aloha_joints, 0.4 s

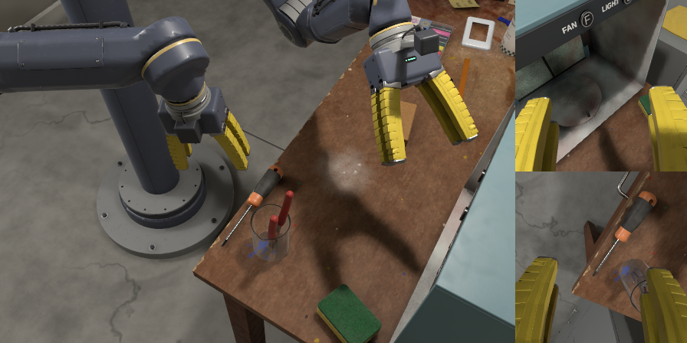R joints 79 -5 -87 72 110 -99 128, 586 187 168, 1 13 -99, 36 92 12, 83. L joints 33 28 6 101 52 -92 -149, 742 481 281, 85 7 -53, 9 -100 1, 89. Camera 1083 165 819, -57 11 -82, 25 97 -4
[0.573, 0.484, 0.105, 1.760, 0.900, -1.610, -2.595, 0.81, 1.375, -0.080, -1.523, 1.258, 1.918, -1.734, 2.234, 0.75]

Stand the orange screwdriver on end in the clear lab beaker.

[0.573, 0.484, 0.105, 1.759, 0.901, -1.610, -2.595, 0.80, 1.295, -0.199, -1.581, 1.156, 1.724, -1.573, 2.505, 0.69]
